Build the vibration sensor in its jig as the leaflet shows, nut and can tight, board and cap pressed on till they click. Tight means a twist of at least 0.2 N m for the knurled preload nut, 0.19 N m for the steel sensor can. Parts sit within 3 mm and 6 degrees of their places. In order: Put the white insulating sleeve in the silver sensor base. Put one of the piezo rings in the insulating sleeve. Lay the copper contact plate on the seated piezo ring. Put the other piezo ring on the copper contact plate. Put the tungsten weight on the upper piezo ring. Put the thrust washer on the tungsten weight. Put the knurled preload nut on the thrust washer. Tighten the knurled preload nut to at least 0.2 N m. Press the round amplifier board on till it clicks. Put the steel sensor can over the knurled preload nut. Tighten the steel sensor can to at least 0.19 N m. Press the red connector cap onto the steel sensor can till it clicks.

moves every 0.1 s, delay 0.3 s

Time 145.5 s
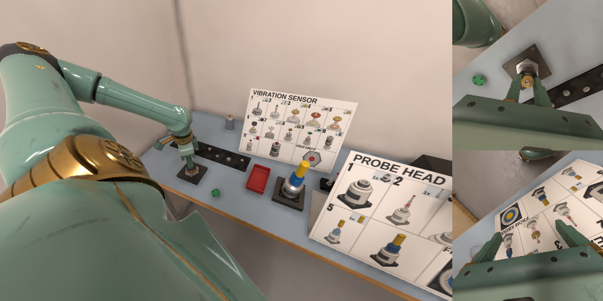C545 R628577270500600500429500570110e611512200 L461620349500600500480500598025e404525328 E548545

L500499500500541500500
L500499500500541500500
L500499500501542500500
L500499500501542500500
L500499500500541500500
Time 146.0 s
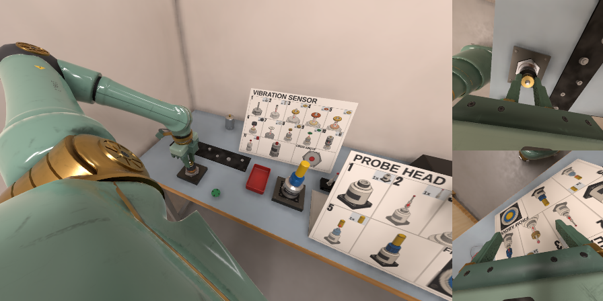C545 R628577270500600500429500570110e611512200 L461620349500600500545500589025e404526328 E548545

L500499500500541500500
L500499499501541500500
L500499499501541500500
L500499499500542500500
L500499500500542500500
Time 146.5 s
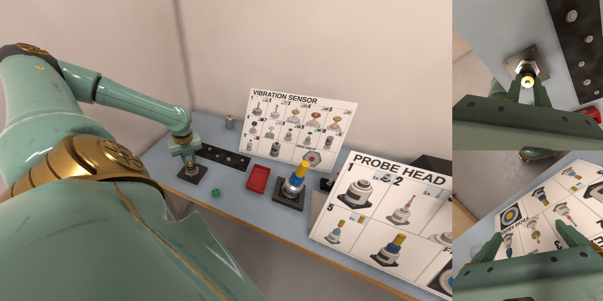C545 R628577270500600500429500570110e611512200 L461620350500600500594500534025e404526328 E548545

L500499500500541500500
L500499500500541500500
L500499499500541500500
L500499499500541500500
L499499499500541500500
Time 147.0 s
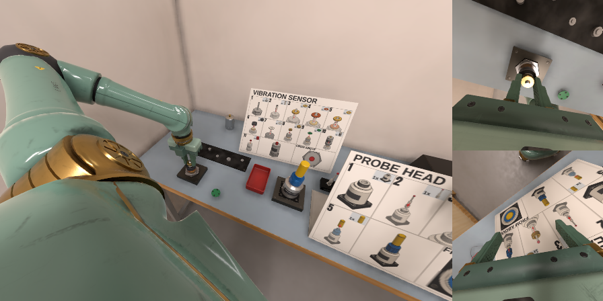C545 R628577270500600500429500570110e611512200 L461620350500600501592500461025e404526328 E548545

L499499499500532500500
L500499499500517500500
hold
hold
hold
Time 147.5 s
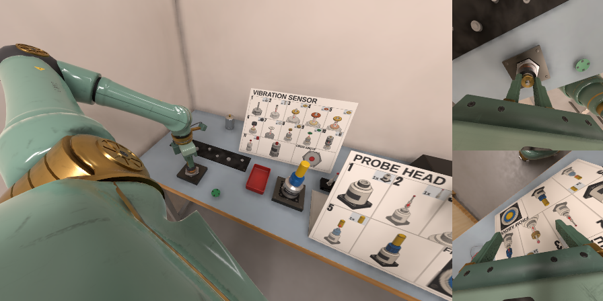C545 R628577270500600500429500570110e611512200 L461620350501600500545500411025e404526328 E548545

L500499499500500500515
L500499499500500500514
hold
hold
hold
